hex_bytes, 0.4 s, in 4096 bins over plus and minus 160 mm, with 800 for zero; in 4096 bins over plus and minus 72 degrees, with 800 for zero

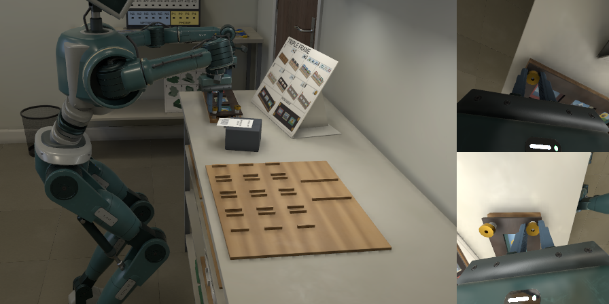R -33 659 1959, 0 100 0, -94 0 -33, 23. L 10 660 2315, 0 100 0, 36 0 -93, 23. Base. Camera 1513, 1 39 92, 100 -3 0

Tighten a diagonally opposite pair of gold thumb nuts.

8077FD804800803CDFDDF7F97FB802804800CC1DE0800800800
